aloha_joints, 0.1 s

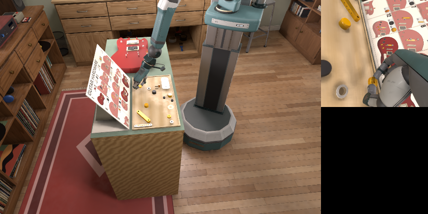R joints 37 68 92 -19 -20, 544 -355 889, -8 -20 -98, 94 -35 0, 7, tips 18 31 106, 18 61 108, 6 45 65. Torso joints 844. Base. Camera 1381 177 1728, -63 -30 -72, -41 91 -2
[0.637, 1.193, 1.611, -0.340, -0.352, 0.07, 0.018, 0.031, 0.106, 0.018, 0.061, 0.108, 0.006, 0.045, 0.065, 0.844, 0.000, 0.000, 0.000]

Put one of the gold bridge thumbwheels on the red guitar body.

[0.708, 1.131, 1.677, -0.344, -0.353, 0.03, 0.017, 0.032, 0.105, 0.019, 0.057, 0.106, 0.006, 0.045, 0.065, 0.844, 0.000, 0.000, 0.000]
